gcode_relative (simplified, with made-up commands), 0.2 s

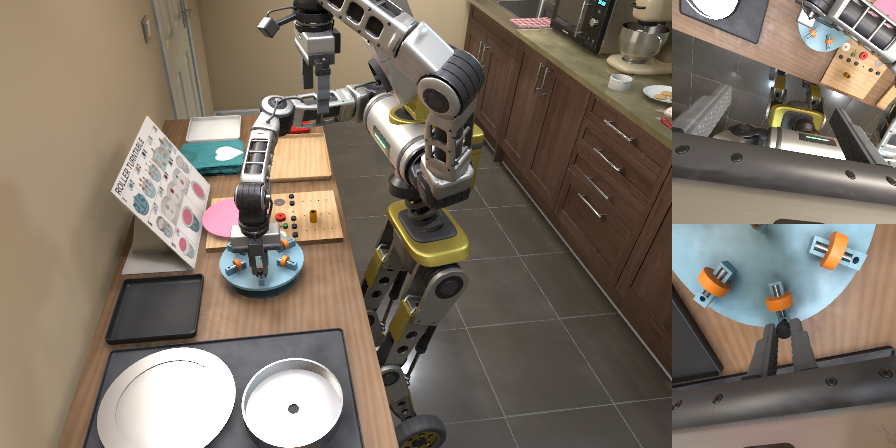R 444 105 101, 0 0 -100, -99 15 0, 15. L 307 151 548, 0 0 -100, 0 -100 0, 110. Base. Camera 506 1025 921, -21 -77 -60, -96 26 0

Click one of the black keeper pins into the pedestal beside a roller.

T1 G91 G1 X0.0 Y0.3 Z-3.1 A0.0 B0.0 C0.0 S0.0
